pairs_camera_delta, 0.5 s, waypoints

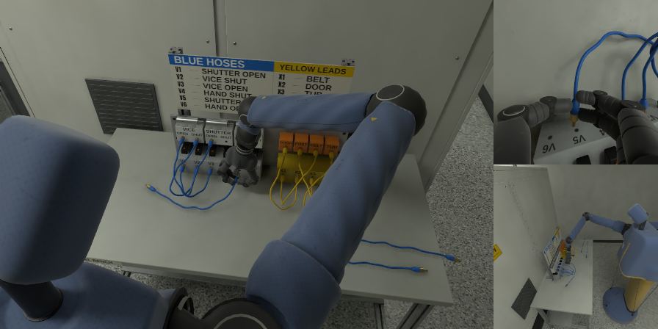R -41 63 1373, -18 63 76, -93 -36 8, 5, tips 0 -16 158, 15 9 161, -15 14 160. Base. Camera 1073, 0 -71 -71

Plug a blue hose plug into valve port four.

position x=-48 y=-4 z=+32 rotation rx=+0.5 ry=-9.9 rz=-7.2 grip=-5 thumb thumb_x=+0 thumb_y=+19 thumb_z=-12 index index_x=+0 index_y=-16 index_z=-10 middle middle_x=+0 middle_y=-15 middle_z=-8 | base forward=+0 left=+0 turn_left=+0.0
